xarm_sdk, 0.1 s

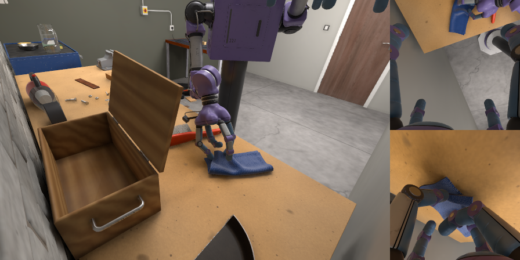R 655 -186 28, 50 18 -85, -34 94 0, 40, tips 0 -29 179, -23 0 138, 0 30 179, -72 0 179. L 685 -7 500, 0 0 -100, -44 -90 0, 195, tips 0 110 179, 110 0 179, 0 -110 179, -110 0 179. Camera 1196 -324 478, -84 7 -54, 5 100 5
right.set_servo_cartesian([655.0, -186.3, 27.7, 179.7, 31.9, -160.5])
right.set_gripper_position(172)
right.move_thumb(0.0, -29.3, 178.7)
right.move_index(-22.5, 0.1, 137.6)
right.move_middle(0.0, 29.8, 178.7)
right.move_ring(-72.0, 0.0, 178.8)
left.set_servo_cartesian([685.1, -6.9, 500.3, -180.0, 0.1, -26.0])
left.set_gripper_position(850)
left.move_thumb(0.0, 109.8, 178.8)
left.move_index(109.9, 0.0, 178.8)
left.move_middle(0.0, -109.9, 178.8)
left.move_ring(-109.9, 0.0, 178.8)

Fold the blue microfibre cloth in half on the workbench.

right.set_servo_cartesian([654.8, -185.7, 25.5, 179.7, 32.0, -160.5])
right.set_gripper_position(171)
right.move_thumb(0.0, -28.6, 178.7)
right.move_index(-22.8, 0.1, 137.3)
right.move_middle(0.0, 29.8, 179.1)
right.move_ring(-72.4, 0.0, 178.8)
left.set_servo_cartesian([685.0, -6.9, 500.3, -180.0, 0.1, -26.0])
